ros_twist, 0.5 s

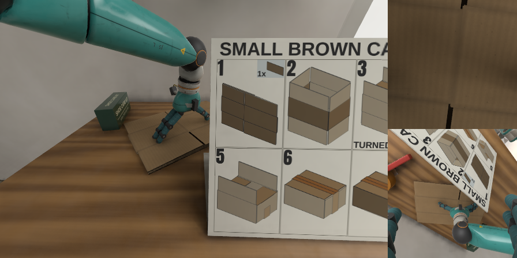R 421 -170 372, 15 12 -98, -66 75 -1, 126, tips 0 -75 146, 12 74 147, -12 74 147. L 590 7 7, 14 10 -98, 59 -81 0, 126, tips 0 103 125, 12 -103 129, -12 -102 129. Base. Head -3 32. Camera 197 -5 255, 85 -4 -53, -5 -100 0

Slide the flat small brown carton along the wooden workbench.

right_twist: {linear: {x: 0.000, y: 0.000, z: 0.000}, angular: {x: 0.00, y: 0.00, z: 0.00}}
right_gripper: {position: 0.126}
right_thumb: {thumb_x: 0.000, thumb_y: 0.000, thumb_z: 0.000}
right_index: {index_x: 0.000, index_y: 0.000, index_z: 0.000}
right_middle: {middle_x: 0.000, middle_y: 0.000, middle_z: 0.000}
left_twist: {linear: {x: -0.011, y: 0.028, z: 0.000}, angular: {x: 0.00, y: 0.00, z: 0.27}}
left_gripper: {position: 0.126}
left_thumb: {thumb_x: 0.000, thumb_y: -0.002, thumb_z: 0.001}
left_index: {index_x: 0.000, index_y: 0.000, index_z: 0.000}
left_middle: {middle_x: 0.000, middle_y: 0.000, middle_z: 0.000}
cmd_vel: {linear: {x: 0.000, y: 0.000}, angular: {z: 0.000}}
head: {pan: 0.00, tilt: 0.00}
